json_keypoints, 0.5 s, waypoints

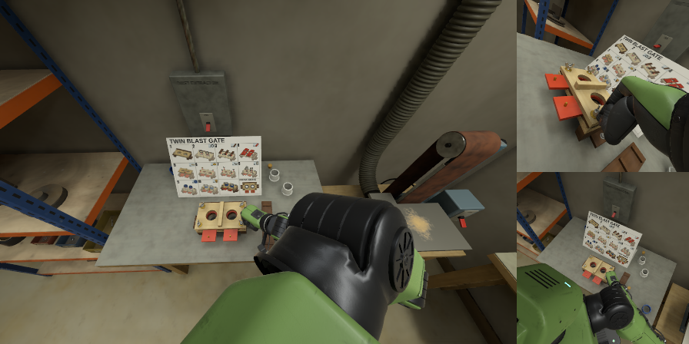R 324 -234 92, 27 8 -96, 96 -8 26, 0, tips 21 44 80, 18 46 124, 6 43 75, -10 40 66. Base. Head -49 52. Camera 100 -58 778, 41 -47 -78, -75 -66 0
{"arm": {"points": [291.7, -243.3, 207.1, 314.4, -232.9, 89.3, 333.6, -234.6, 94.6], "thumb": [21.0, 44.1, 80.3], "index": [17.6, 45.6, 123.8], "middle": [6.2, 43.3, 74.7], "ring": [-10.0, 40.2, 66.3]}, "base": [0.0, 0.0, 0.000], "head": [-0.849, 0.900]}

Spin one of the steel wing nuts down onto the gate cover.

{"arm": {"points": [293.3, -225.0, 207.3, 316.4, -214.9, 89.5, 335.6, -216.6, 94.8], "thumb": [21.6, 44.7, 80.9], "index": [17.6, 42.1, 122.5], "middle": [6.2, 43.3, 74.6], "ring": [-10.0, 40.2, 66.2]}}
